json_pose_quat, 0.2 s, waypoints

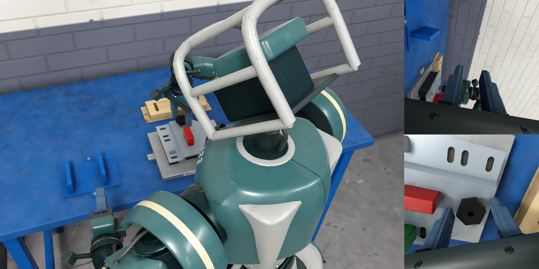R 452 -233 92, 0 -1 -100, 100 -6 0, 52. L 345 159 163, 83 -55 1, -1 0 100, 24. Base. Camera -186 436 920, 46 -55 -70, -75 -66 3
{"right": {"position": [0.452, -0.233, 0.092], "rotation": [0.002, 0.729, 0.684, -0.003], "gripper": 0.052}, "left": {"position": [0.345, 0.159, 0.163], "rotation": [0.625, 0.621, 0.330, 0.339], "gripper": 0.024}, "base": [0.000, 0.000, 0.000]}

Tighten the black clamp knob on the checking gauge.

{"right": {"position": [0.452, -0.233, 0.104], "rotation": [0.001, 0.729, 0.685, -0.003]}, "left": {"position": [0.345, 0.160, 0.163]}}
